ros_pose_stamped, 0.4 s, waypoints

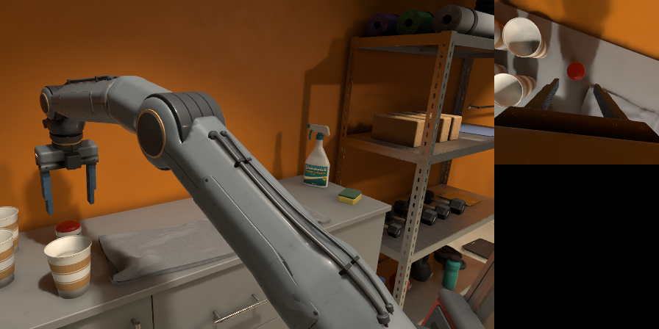R 782 -429 993, 17 -13 -98, -58 -82 1, 88. Camera 190 274 1349, 17 -94 -28, -98 -19 3
pose: {position: {x: 0.7815, y: -0.4292, z: 0.9933}, orientation: {x: 0.948, y: -0.300, z: 0.101, w: 0.036}}
gripper: {position: 0.0878}

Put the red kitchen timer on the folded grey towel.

pose: {position: {x: 0.7972, y: -0.4313, z: 0.9783}, orientation: {x: 0.947, y: -0.300, z: 0.107, w: 0.036}}
